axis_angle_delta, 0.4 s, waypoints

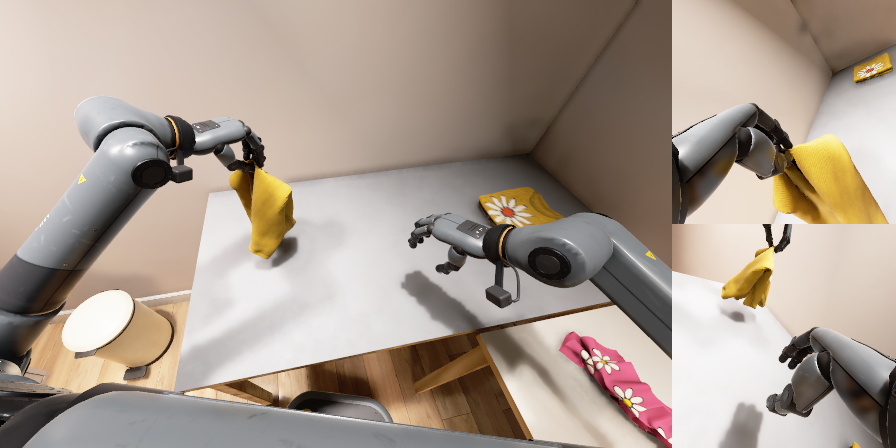R 422 -152 965, 15 13 -98, 73 66 20, 52, tips 17 12 123, 27 81 125, 6 81 124, -16 82 121. L 528 224 1077, 29 -19 -94, -79 50 -34, 0, tips 17 -42 121, 24 -58 124, 6 -59 124, -13 -55 121. Base. Camera 126 8 1407, 62 7 -78, 11 -99 0

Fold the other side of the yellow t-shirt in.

right position: 0.0 0.0 0.0; gripper: 5.2; thumb: 0.0 0.0 0.0; index: 0.0 0.0 0.0; middle: 0.0 0.0 0.1; ring: 0.0 0.0 0.0
left position: 0.0 0.0 0.0; gripper: 0.0; thumb: 0.2 -0.8 -0.3; index: -0.1 0.6 -0.2; middle: 0.0 0.3 -0.1; ring: 0.0 0.0 0.1
base: 0.0 0.0 0.0
